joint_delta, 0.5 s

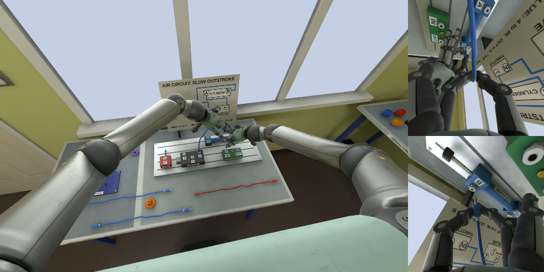R joints 43 47 -72 78 -17 -23 -46, 692 -291 117, 67 14 -73, -57 73 -38, 6, tips 0 -11 144, 23 89 140, 0 13 146, -23 89 139. L joints 61 1 -69 60 -46 -25 -43, 670 -182 244, 37 -52 -77, 91 35 21, 0, tips 0 3 145, 23 -78 145, 0 -7 148, -23 -77 145. Torso joints 926. Base. Camera 131 -16 846, 61 -11 -79, -18 -98 0

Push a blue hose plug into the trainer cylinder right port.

R504494516454477575516494t500526484i500494504m500459472r500488506 L499493496486508505493500t500472481i500500500m500544465r500499500 B500500500
